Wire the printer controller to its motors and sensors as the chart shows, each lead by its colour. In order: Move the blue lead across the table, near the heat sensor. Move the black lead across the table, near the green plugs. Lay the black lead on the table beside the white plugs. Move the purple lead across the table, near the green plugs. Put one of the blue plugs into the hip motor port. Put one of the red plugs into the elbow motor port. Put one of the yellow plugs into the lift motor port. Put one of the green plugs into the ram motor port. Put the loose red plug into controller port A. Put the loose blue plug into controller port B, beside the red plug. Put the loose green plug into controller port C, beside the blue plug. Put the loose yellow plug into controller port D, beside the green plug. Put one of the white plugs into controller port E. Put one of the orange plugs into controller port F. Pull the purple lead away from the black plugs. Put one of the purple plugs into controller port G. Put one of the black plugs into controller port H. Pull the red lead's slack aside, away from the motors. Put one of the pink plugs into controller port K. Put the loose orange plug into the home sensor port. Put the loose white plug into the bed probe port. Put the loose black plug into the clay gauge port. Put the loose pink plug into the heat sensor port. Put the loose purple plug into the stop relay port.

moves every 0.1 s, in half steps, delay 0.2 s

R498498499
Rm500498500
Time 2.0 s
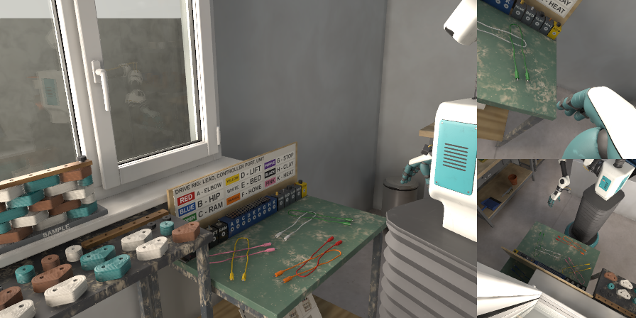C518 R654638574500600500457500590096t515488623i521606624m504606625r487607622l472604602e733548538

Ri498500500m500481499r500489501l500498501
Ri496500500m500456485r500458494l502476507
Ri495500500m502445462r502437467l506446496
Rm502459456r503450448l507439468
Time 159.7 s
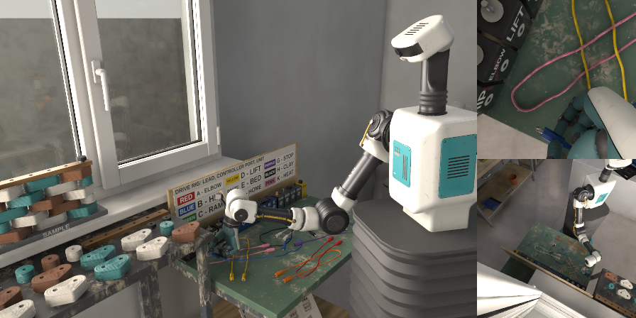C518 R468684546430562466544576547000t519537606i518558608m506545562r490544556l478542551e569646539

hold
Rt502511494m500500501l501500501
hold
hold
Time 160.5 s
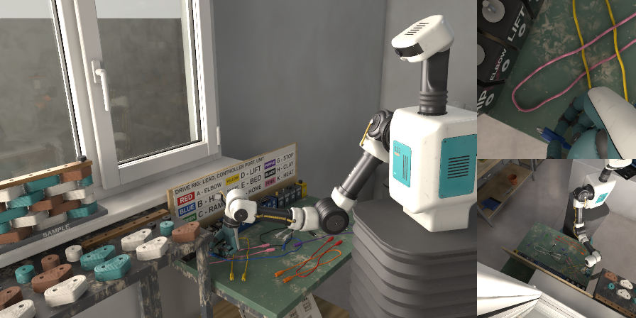C518 R468684546430562466544576547000t519537606i518558608m506545562r490544555l478542551e569647539

hold
hold
hold
hold
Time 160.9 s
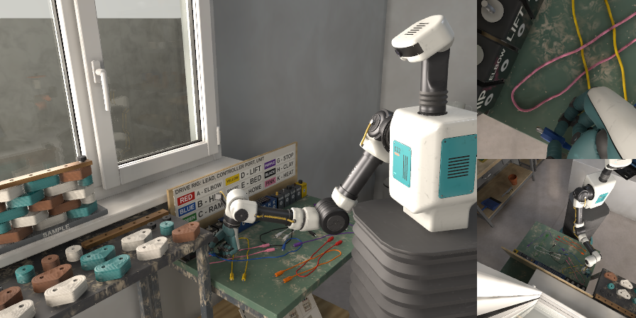C518 R468684546430562466544576547000t519537606i518558608m506545562r490544555l478542551e569647539

R493496508500498502500
R481498517500494502500
R470502528500492502500
R466506532502492502500
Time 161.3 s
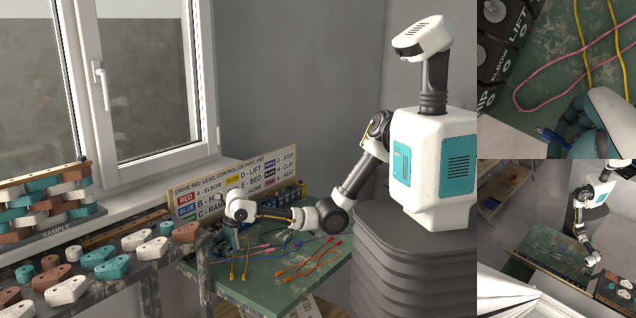C518 R466684547430562464543577548000t519537606i518558608m506545562r490544555l478542551e568646541

R468512534502492502500
R470514530502492502500t501512494i503488492m500500501r500500501
R475514524t501513493i503487491
R481512517t501515491i502484489
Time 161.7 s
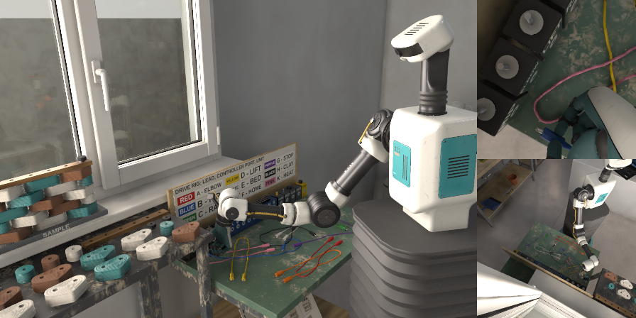C518 R459687554431561461539577551000t519537606i520558608m506545562r490544555l478542551e562641545

R487508515500500500500t502517490i500483488
R489502511
R491496511
R491496509
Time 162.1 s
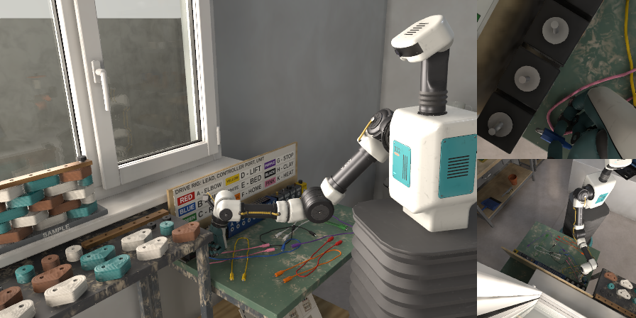C518 R456689557432561460539577551000t518537606i519558608m506545563r490544556l478542551e558638546

R494496506
hold
Rt503518489
Rt503520487i504481486
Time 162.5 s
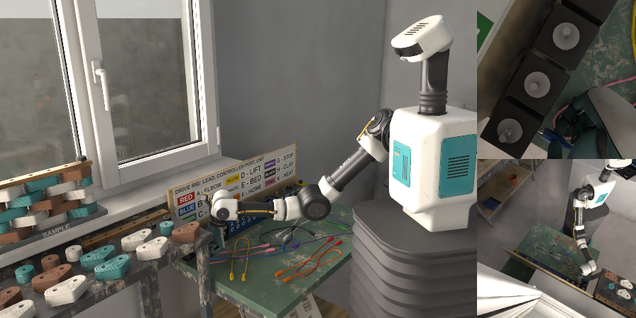C518 R454689558432561460539577551000t518537606i519558608m506545563r490544556l478542551e557637546

Rt504522485i505479484
Rt504523484i505478483
R496494502498504496500
R490492507493510490500
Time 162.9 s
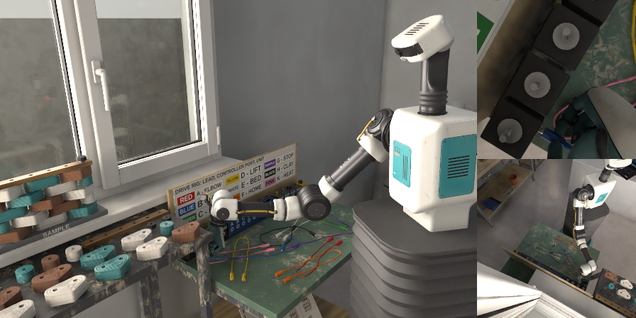C518 R454689558432561460539577551000t518537606i518558608m506545563r490544556l478542551e557637546

R489492511491512489500
R487492513491512491500
R487492513494510492500
R485490515496510492500
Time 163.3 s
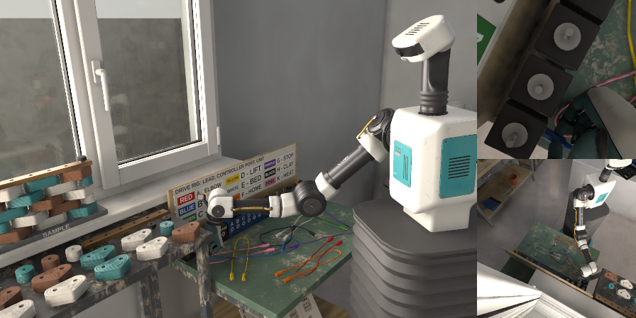C518 R453689559433563461547576544000t517537606i518558608m506545563r490544556l478542551e551632546

R487490517
hold
R495494508502496504500
R500494502507492510500
